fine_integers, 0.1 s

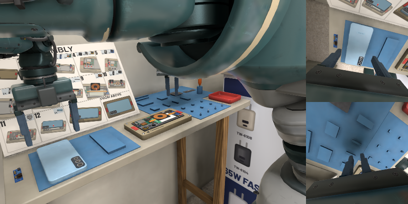R 453 -113 55, -1 0 -100, -75 -66 0, 21. L 362 341 74, 0 0 -100, 1 -100 0, 92. Base. Camera -116 395 271, 77 -56 -31, -60 -80 -6
45291,-11335,5515,28654,-12854,-135,2115,36170,34078,7395,-31379,-105,-24,9154,0,0,0

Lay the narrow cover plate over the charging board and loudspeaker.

46590,-13326,5616,27558,-14908,-80,2116,36172,34074,7394,-31376,-103,-22,9154,-1,0,0
